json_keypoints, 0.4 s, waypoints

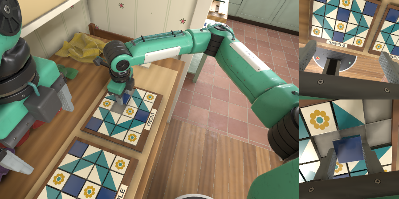R 559 -388 903, -2 -9 -100, -9 -99 9, 45. L 577 -82 1154, 0 0 -100, 0 -100 0, 110. Base. Camera 399 15 1435, 8 -62 -78, -96 -25 9
{"right": {"points": [560.7, -377.0, 1022.3, 561.3, -355.6, 899.9, 555.7, -420.3, 905.9]}, "left": {"points": [577.0, -82.0, 1274.1, 576.8, -146.8, 1154.0, 576.7, -16.8, 1154.2]}, "base": [0.0, 0.0, 0.000]}

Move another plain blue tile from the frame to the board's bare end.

{"right": {"points": [519.3, -527.0, 1025.7, 520.4, -501.0, 904.6, 515.2, -562.3, 907.0]}, "left": {"points": [576.7, -82.6, 1274.1, 576.5, -147.4, 1154.1, 576.5, -17.4, 1154.2]}, "base": [0.0, 0.1, 0.000]}
